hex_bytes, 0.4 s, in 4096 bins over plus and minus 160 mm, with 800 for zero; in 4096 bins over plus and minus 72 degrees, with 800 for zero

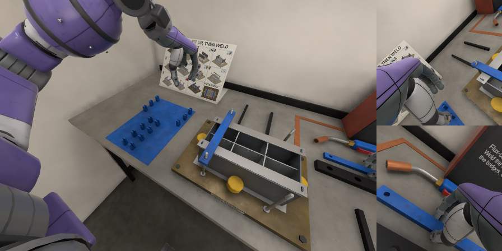R 628 422 200, 0 100 0, 53 0 85, 20, tips 15 29 125, 23 63 125, 7 64 125, -10 42 57. L -11 182 380, 0 100 0, -75 0 -66, 43, tips 15 -17 124, 23 -76 125, 7 -76 125, -10 -40 66. Base. Camera 435, 0 71 70, 100 0 0

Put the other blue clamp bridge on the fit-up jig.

8087FA6F78068017B7F2D8008008008008008008008008008008008008008008008008008008CE800800800800800800800800800800800800800800800
